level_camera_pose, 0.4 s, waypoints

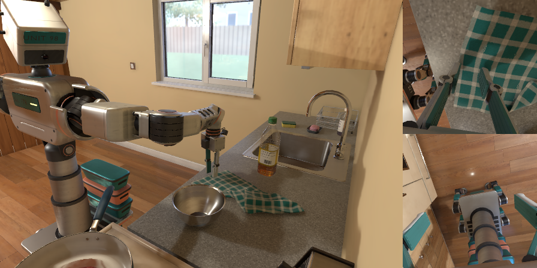R -844 356 710, 0 100 0, -84 0 54, 144. L 54 552 990, 0 100 0, 59 0 -80, 35. Camera 1499, 0 35 94, 100 -1 0
R289589427500600500416500554144 L513638497500600500559500420035

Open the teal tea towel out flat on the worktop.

L514643498500600500560500420035
